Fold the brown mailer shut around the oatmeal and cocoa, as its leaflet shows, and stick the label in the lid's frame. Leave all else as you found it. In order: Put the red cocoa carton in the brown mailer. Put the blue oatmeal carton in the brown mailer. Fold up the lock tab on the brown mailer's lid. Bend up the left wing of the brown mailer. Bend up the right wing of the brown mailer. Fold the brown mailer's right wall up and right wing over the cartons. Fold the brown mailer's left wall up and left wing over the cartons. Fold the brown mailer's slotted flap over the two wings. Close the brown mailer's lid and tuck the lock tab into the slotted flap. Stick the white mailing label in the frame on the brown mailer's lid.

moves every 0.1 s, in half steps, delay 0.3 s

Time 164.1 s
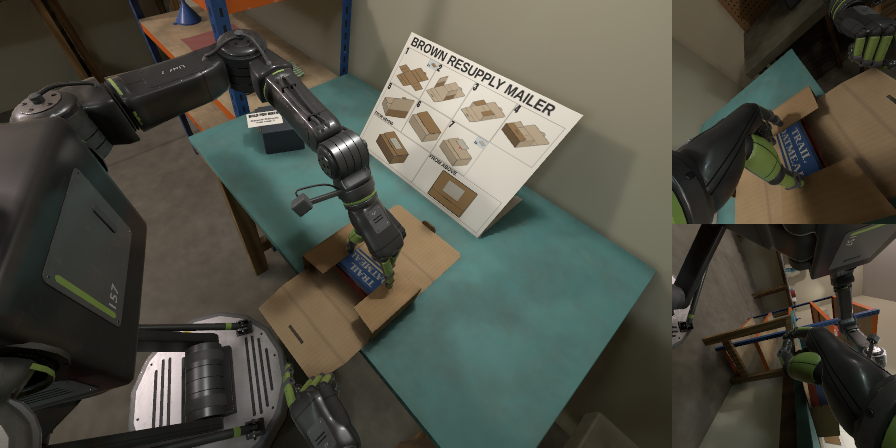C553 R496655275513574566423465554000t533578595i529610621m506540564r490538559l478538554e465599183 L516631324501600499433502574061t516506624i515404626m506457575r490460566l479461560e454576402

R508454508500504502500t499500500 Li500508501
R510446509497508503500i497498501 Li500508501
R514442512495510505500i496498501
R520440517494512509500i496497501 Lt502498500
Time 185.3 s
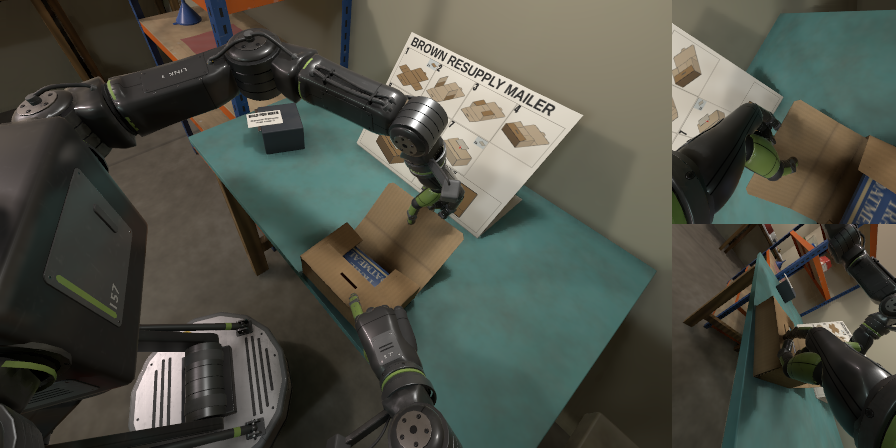C553 R518636293519588544460466585000t533578594i529610621m506540564r490538559l478538554e479594193 L541618344480598496404480480026t515480624i514422626m506456574r490460566l479461559e464566385

Ri499473505 L444472470500518500500i501507499e483478520
Ri499473505 L444476468500518500500e484476517
Ri499472505 L444484468498518501500
L446492468498518501500i500503500
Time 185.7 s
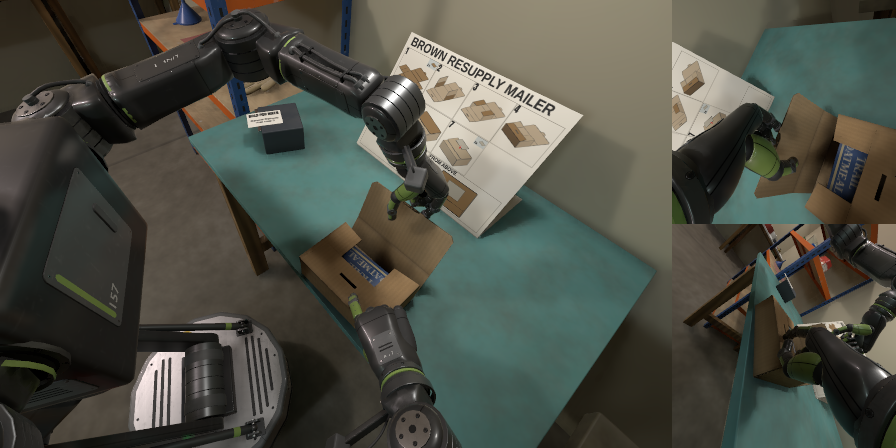C553 R518636293520588544460466585000t533578594i529610621m506540564r490538559l478538554e479594193 L529611338480598499402480493023t515480624i515428625m506456574r490460566l479461559e460561391

L450500469500520502500i500502500
L453508472500520502500i500501500
L457514473500518502500
L463520476500516502500
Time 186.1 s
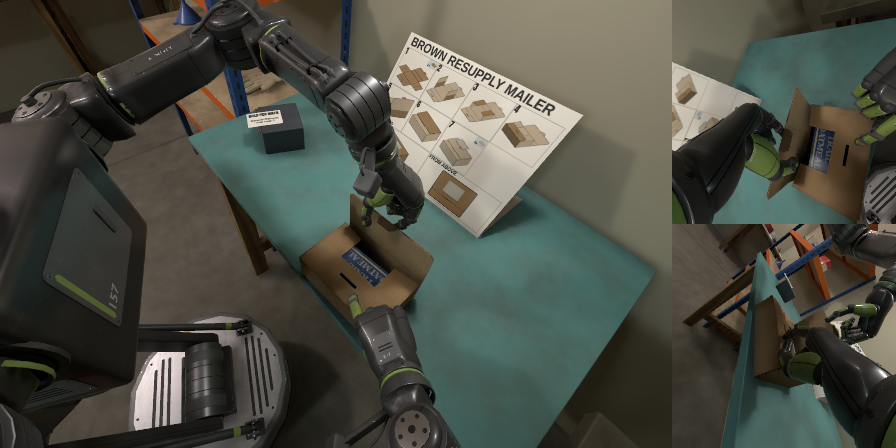C553 R518636293520588544460466585000t533578594i529610621m506540564r490538559l478538554e479594193 L517609331480598502402480507023t515480624i515429625m506456574r490460566l479461559e457559394

Ri498471506 L468524480500516502500
L473526483500516500500
L481528487500514500500
Ri498472506 L484526490500510502500
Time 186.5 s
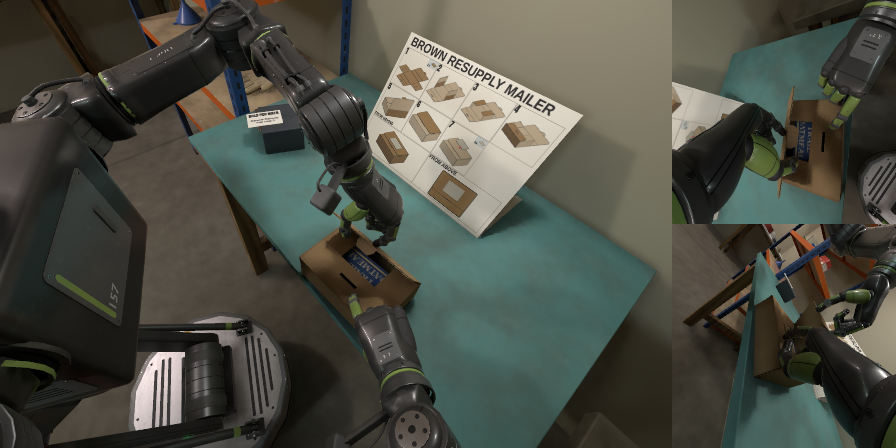C553 R518636293520588544460466585000t533578594i529610621m506540564r490538559l478538554e479594193 L509612326480598505404479520024t515480624i515425625m506456574r490460566l479461559e457561395

L488526491500508502500e502508500
R501524496 L491524494500508502500e502506499
R499524494i499474505 L495520497i502503500
L496518499
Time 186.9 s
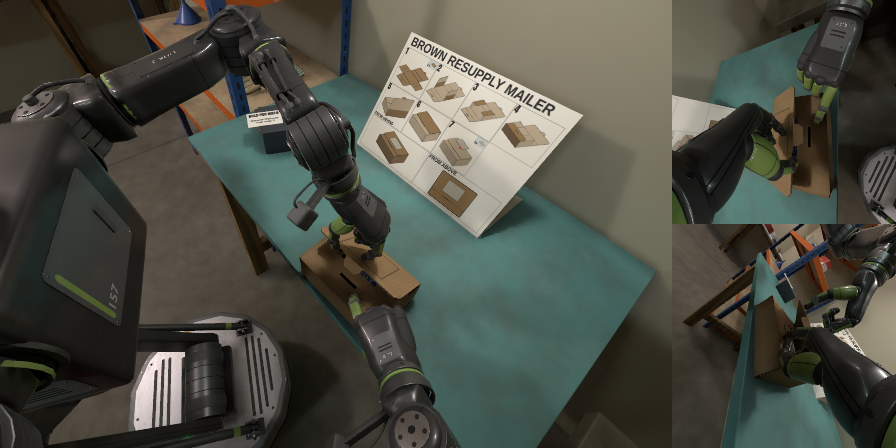C553 R518636293520588544460466585000t533578594i529609622m506540564r490538559l478538554e479594193 L505618323481598506406480528024t515480624i515426625m506456574r490460566l479461559e457564395

R499526494 L498512501
L500508502
R499524494i501475505 Li500501500
hold
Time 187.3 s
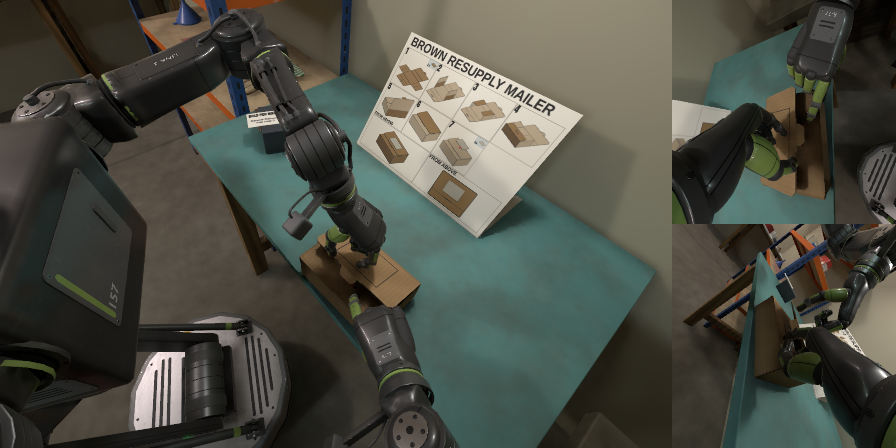C553 R518636293520588544460466585000t533578594i528609622m506540564r490538559l478538554e478594193 L505621322480598507407479530023t515480624i516428625m506456574r490460566l479461559e458565395

Ri502475504 L500502502i499500500
hold
Ri502476504 Li499499500
R499524494i502475504 L501502502500500500500
R498524491
R494524490 Li499498500
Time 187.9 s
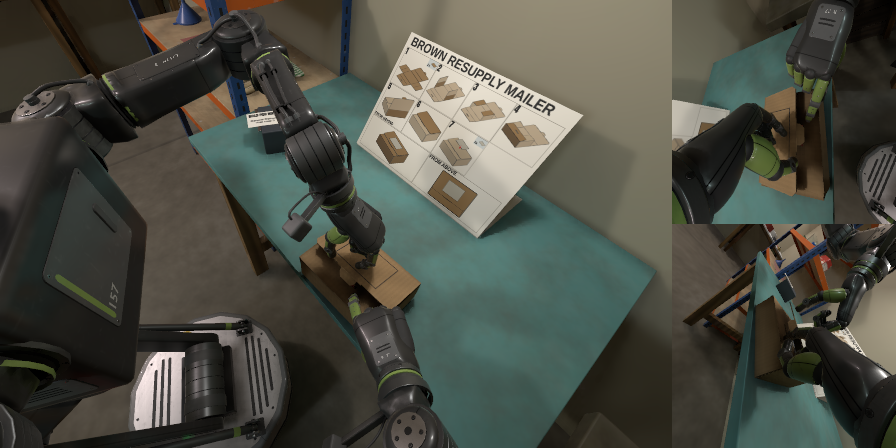C553 R518636293521588544461467586000t533578594i527610621m506540564r490538559l478538554e478593192 L504622322480598507407479530023t515480624i515428625m506456574r490460566l479461559e458565395

R493522488i503474505 L500500502
Li499497500
R496522491
Ri503474505
R498524493 Li500497500
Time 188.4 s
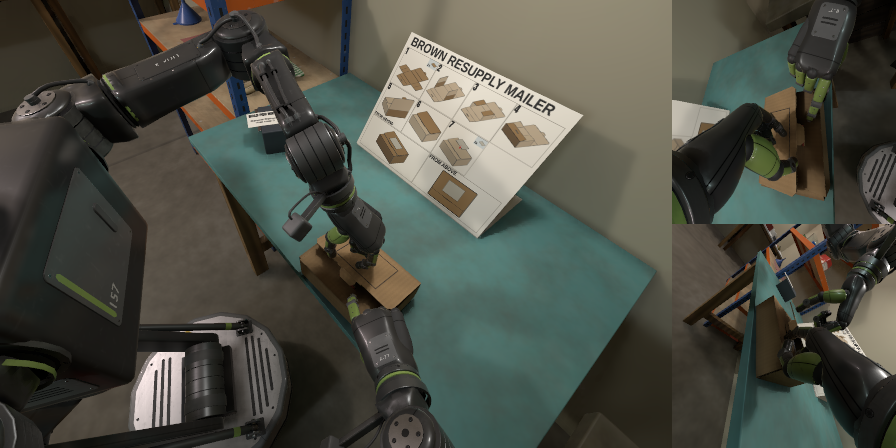C553 R517636292521588543461467586000t533578594i528610621m506540564r490538559l478538554e477593191 L504622322480598506407479530023t515480624i515427625m506456574r490460566l479461559e458565396

Ri502473505
hold
hold
R498524493i502473506 L500502500
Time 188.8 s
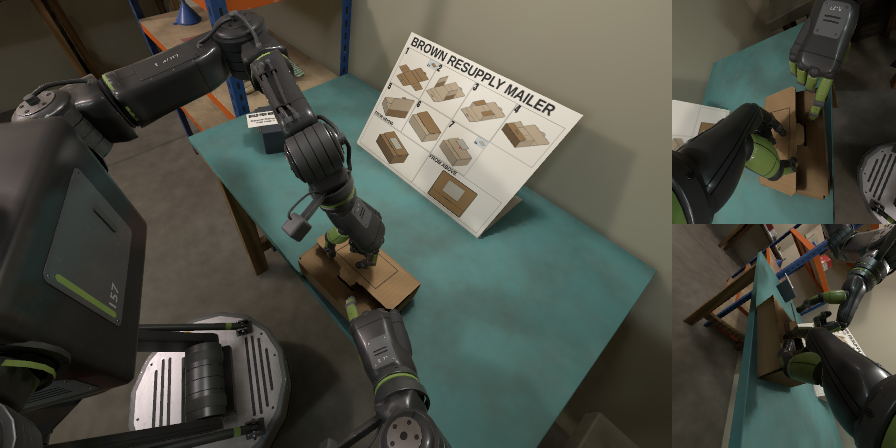C553 R517636292521588544461467586000t533578594i528610621m506540564r490538559l478538554e477593191 L504622322480598507407479530024t515480624i515426625m506456574r490460566l479461559e458565396

R496524493 Li500497501
R496524493 L500506500
R496524493i503473505 L498508500
L498508500i499498501
L500506500
L500504500
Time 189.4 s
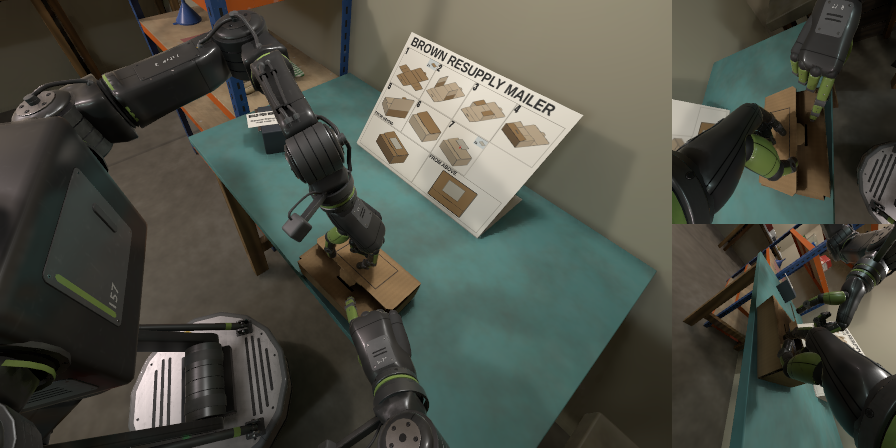C553 R516636291521588544461467586000t533578594i528610622m506540564r490538559l478538554e476593191 L504622322480598507407479530024t515480624i515426625m506456574r490460566l479461559e458566396

Ri503474505
Li500498500
hold
hold
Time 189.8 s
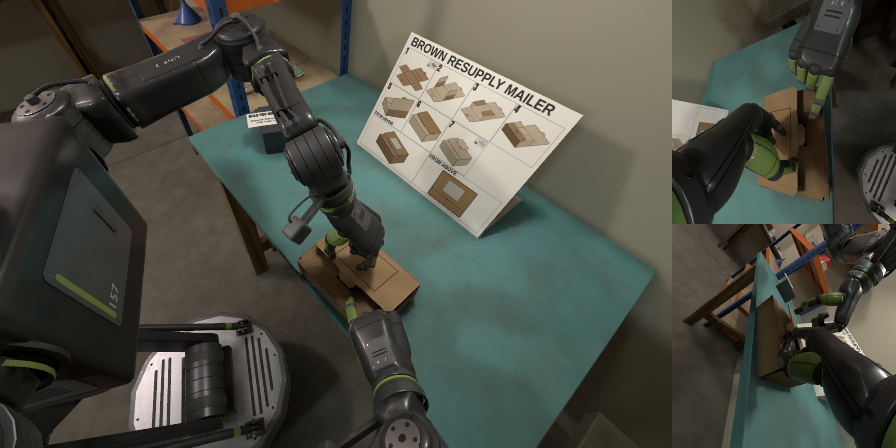C553 R516636291521588544461467586000t533578594i528610622m506540564r490538559l478538554e476593191 L504623322481598506407479530024t515480624i515426626m506456574r490460566l479461559e458566395

hold
R496524493i503474504 L500504500i500499499
L500506500
L498508501
L498506501
L500506502
hold
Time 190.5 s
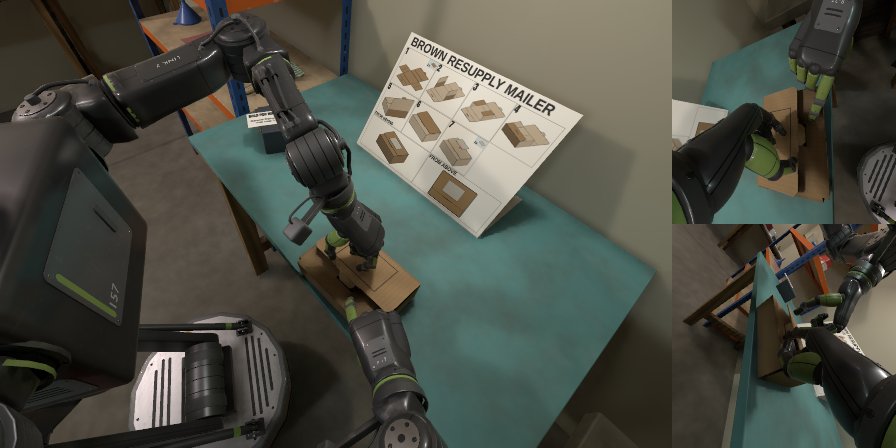C553 R516636291521588543461467586000t533578594i528609621m506540564r490538559l478538554e476593191 L505624322481598506407479530024t515480624i515426625m506456574r490460566l479461559e458567395

Li500499501
hold
hold
hold
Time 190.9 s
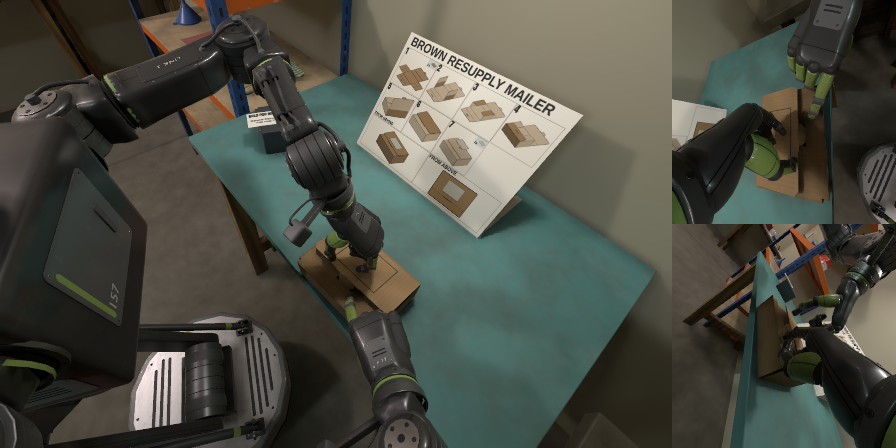C553 R516636291521588543462467586000t533578594i528610621m506540564r490538559l478538554e476593191 L505625322481598506407479530024t515480624i515426625m506456574r490460566l479461559e458567396

R499524494i504475505 L498502500i499499500
R501524496
R504526499 L496502499
R505526503
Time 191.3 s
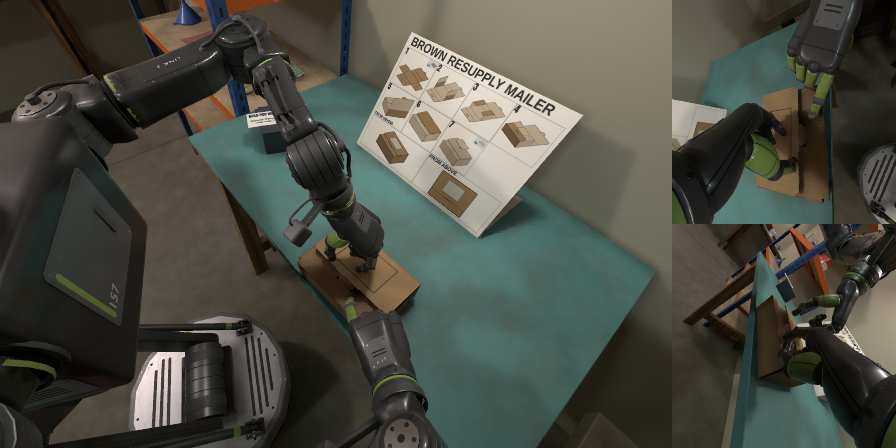C553 R516636291521588543461467586000t533578594i529610621m506540564r490538559l478538554e476593191 L504625322481598506407480530024t515480624i515426625m506456574r490460566l479461559e458567396

R507528506 L498504500
R509530506 L498504500
R509532506 L496504499
R507532506 L498504501
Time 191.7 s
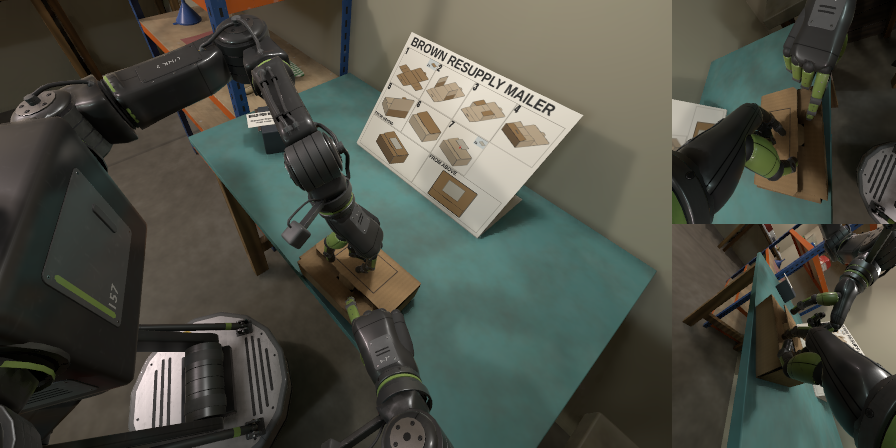C553 R518636292520587544461466585000t533578594i533609621m506540564r490538559l478538554e478594192 L504625322481598507407480530024t515480624i514425625m506456574r490460566l479461559e458567395

Ri498475505 L500510502i501500501
R502532500 L500516502
Ri497475506 L500518502
L500520502i501500500
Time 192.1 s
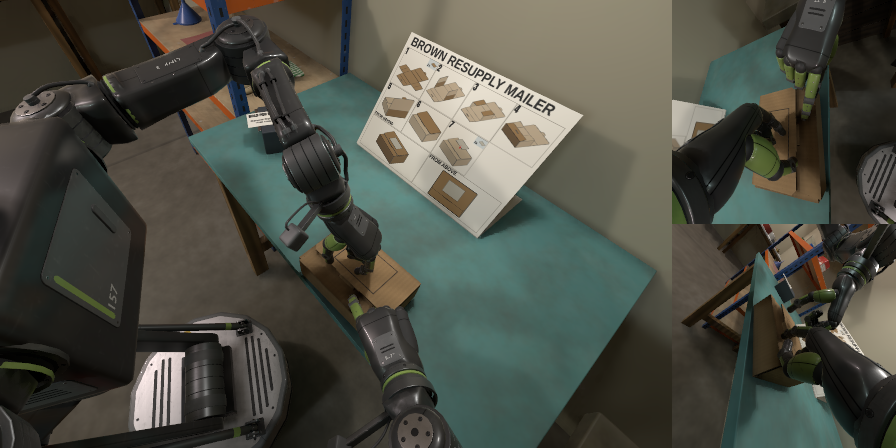C553 R519636293519587545460465585000t533578594i533609621m506540564r490538559l478538554e479594193 L504626321481598507407480530024t515480624i515425626m506456574r490460566l479461559e458568395

Ri496475506
L497520503
Ri496475505
hold
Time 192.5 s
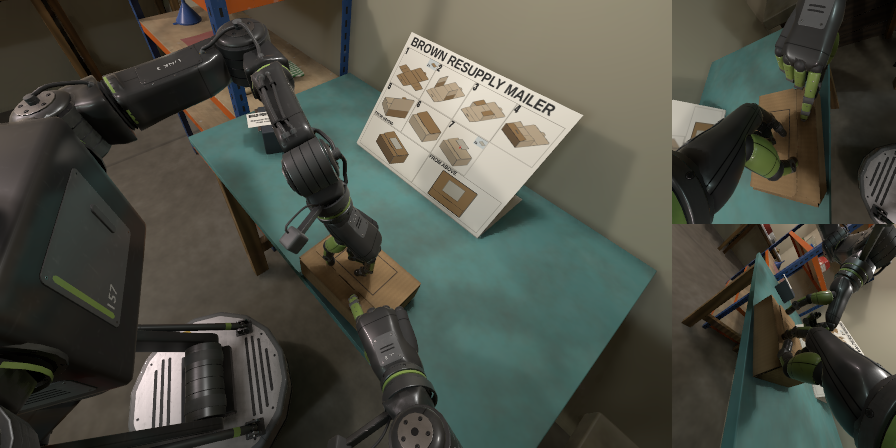C553 R519636293520587545460465585000t533578594i532610622m506540564r490538559l478538554e479594193 L504627321482598506406481530023t515480624i515427625m506456574r490460566l479461559e458569395

Ri496476505 Li500497501
Ri496475505
Li501496501
L497512503i501496501
Ri497476504 L497506503
L499496504
L501486504
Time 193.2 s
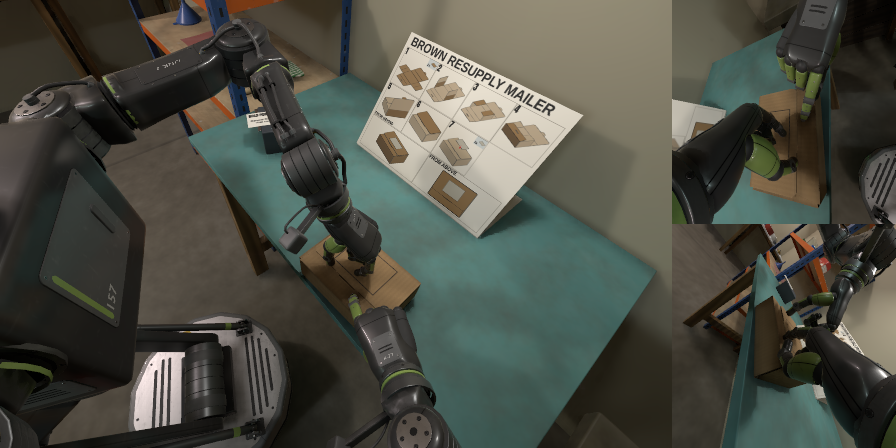C553 R518636293519587545459466585000t533578594i529609622m506540564r490538559l478538554e479594193 L504627321482598506406481530024t515480624i515427625m506456574r490460566l479461559e458569396

L505482503
L505484503i499501500
Li499502499
Ri498475505 L501496502
